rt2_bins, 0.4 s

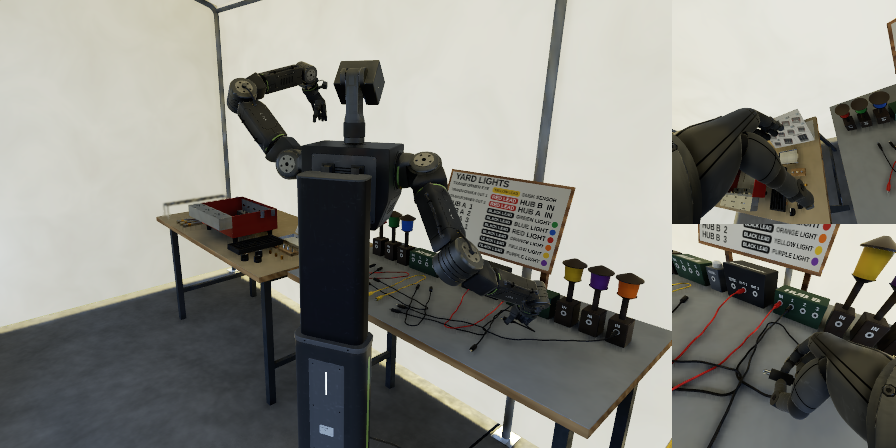R 154 -477 886, 15 47 -87, 92 -38 -5, 3, tips 14 27 90, 15 47 92, 5 38 53, -8 36 47, -18 35 43. L 479 305 1465, 0 0 -100, -100 0 0, 81, tips 13 10 103, 18 -89 104, 3 -90 105, -11 -90 102, -24 -88 86. Base. Camera -1211 -461 1570, 89 37 -28, 38 -92 0

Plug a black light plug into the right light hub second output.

0 138 125 129 131 132 88 255 128 128 128 128 128 128 128 128 128 128 128 128 128 128 128 128 128 128 128 128 128 0 128 128 128 128 128 128 128 128 128 128 128 128 128 128 128 128 128 128
